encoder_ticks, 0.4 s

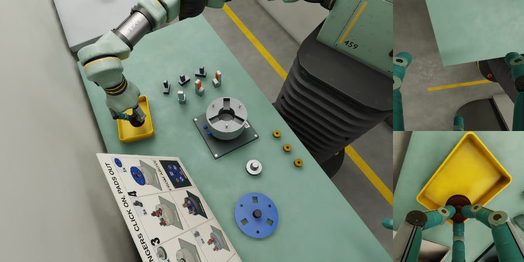R joints 100 36 -111 44 -106 104 -6, 633 -407 79, 0 0 -100, -94 35 0, 12, tips 0 -14 146, 12 7 145, -12 7 146. L joints 121 50 -105 96 -111 120 -86, 487 304 217, 0 0 -100, 0 -100 0, 142, tips 0 82 147, 71 -41 147, -71 -41 147. Torso joints 281. Base. Camera 731 3 689, -28 -34 -90, -68 73 -6
3189,2457,788,2554,837,3226,1982,12,0,-14,146,12,7,145,-12,7,146,3422,2613,856,3136,789,3412,1068,142,0,82,147,71,-41,147,-71,-41,147,281,0,0,2048

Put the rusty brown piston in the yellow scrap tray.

3142,2460,804,2554,842,3177,2007,0,0,5,135,-9,-6,131,9,-7,131,3422,2613,856,3137,789,3412,1068,142,0,82,147,71,-41,147,-71,-41,147,281,0,0,2048
